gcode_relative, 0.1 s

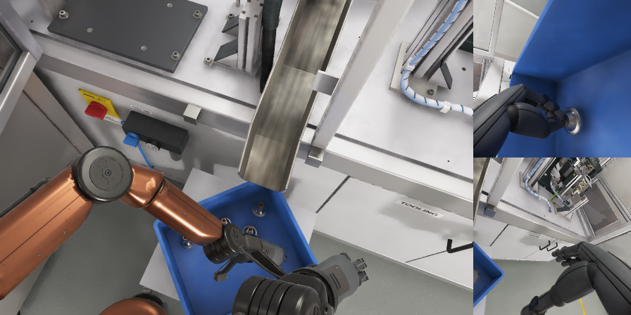R 555 50 1069, 0 0 -100, 100 0 0, 81, tips 13 -10 103, 18 89 104, 3 90 105, -11 90 102. L 561 144 676, 22 21 -95, -71 70 -1, 1, tips 13 -33 104, 19 -42 104, 6 -51 106, -8 -36 47. Camera 407 60 1650, 18 35 -92, 91 -41 2

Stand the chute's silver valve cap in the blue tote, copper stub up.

T2 G91 G1 X0.5 Y-0.1 Z-2.7 A0.0 B0.0 C0.0 S0.0
